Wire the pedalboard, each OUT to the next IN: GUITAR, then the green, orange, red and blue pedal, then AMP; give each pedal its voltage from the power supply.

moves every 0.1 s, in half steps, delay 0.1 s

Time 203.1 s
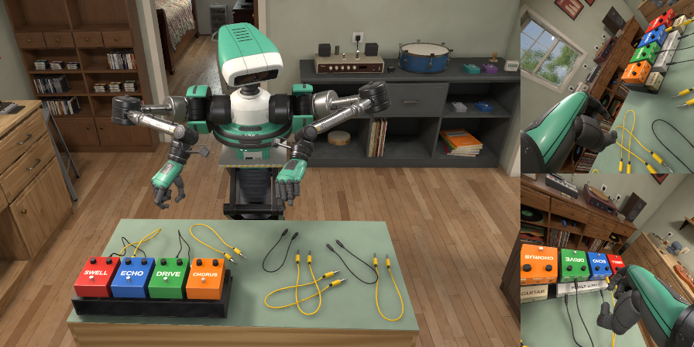C532 R430691516504599489438494421013t517527606i517567608m506543574r490540566l479539560e381647597 L519689513504596471554522581012t515473624i515433625m507457574r490460566l479461560e598640597

R497472552498440501500 L551476541521466516500
R499472551498442501500 L551476541521466516500
R498476547498446501500 L548478538519468516500
R495480541498452501500 L543482532514472514500
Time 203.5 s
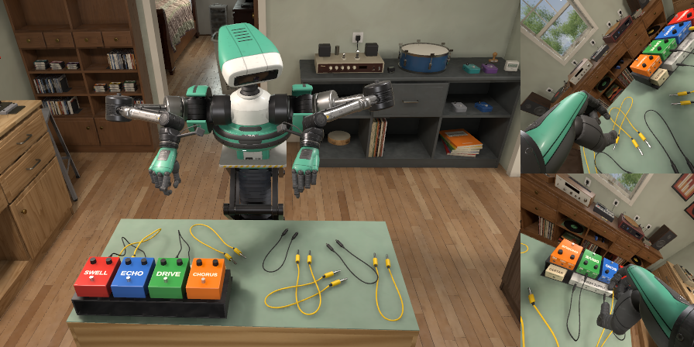C532 R429684529508599490482492402013t517527606i517567608m506543574r490540566l479539560e367652616 L530684524496599487527513595013t515473624i515433625m507457574r490460566l479461560e606644607

R496486532500462500500 L535488523510478512500
R498488523499472498500 L527490516508484509500
R499494511 L515494508505490503500
R498498504502496499500
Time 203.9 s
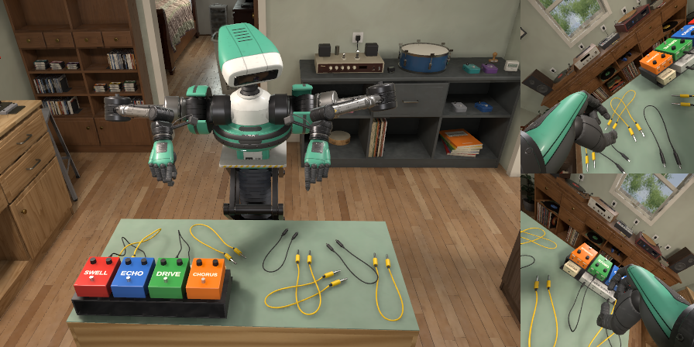C532 R428682534510599491503490401013t517527606i517567608m506543574r490540566l479539560e364655622 L536682528490599492515510598013t515473624i515433625m507457574r490460566l479461560e609646611

hold
R499500498500500500500
hold
R503502500500502500500t500498500i499501500
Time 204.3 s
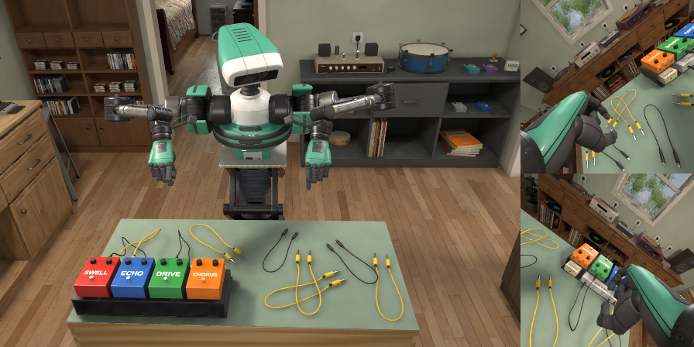C532 R428682534510599491503491400013t517527606i517567608m506543574r490540566l479539560e364655623 L536682528491599492514509599013t515473624i515433625m507457574r490460566l479461560e609646612

R512510495500510500500
R522522489503520500500t500497500i500503500
R533536480503532500500t500497500i500504500 L502500499
R544546471503542500500i500503500e535474431
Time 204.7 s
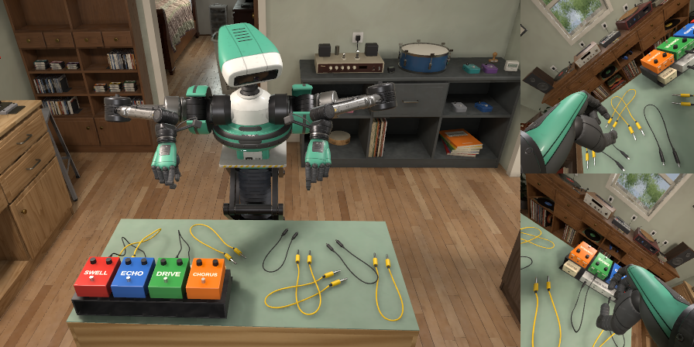C532 R431685532509599491493492401017t517524606i517569608m506543574r490540566l479539560e365654620 L536682528491599492514509599013t515473624i515433625m507457574r490460566l479461560e608646611

R552554466504548499500t499495500i499505500e551470415
R560558465504554499500t500497500i500502500e569472402
R562560465504558499500t499493501i499506500e584482398
R565558463503558497500t500498500i500502499e595490401
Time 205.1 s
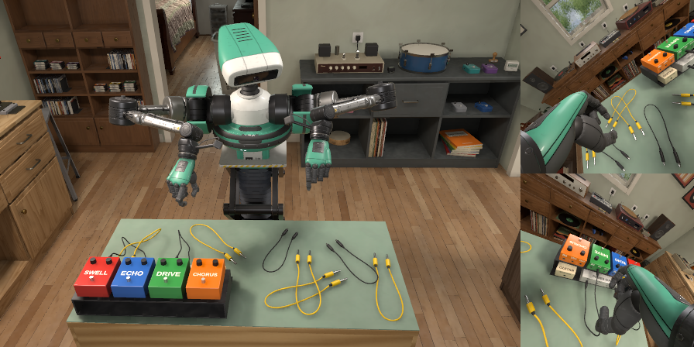C532 R443697525507599492458496410024t516520606i517574608m506543574r490540566l479539560e376649602 L536682528491599492514509599013t515473624i515433625m507457574r490460566l479461560e608646611

R563570463503556497500t499493504i499507504e603506408
R561582464503552497500t500498500i500502500
R557596468503546497500t499493507i499507507
R549600471500536497500t499497504i499503504
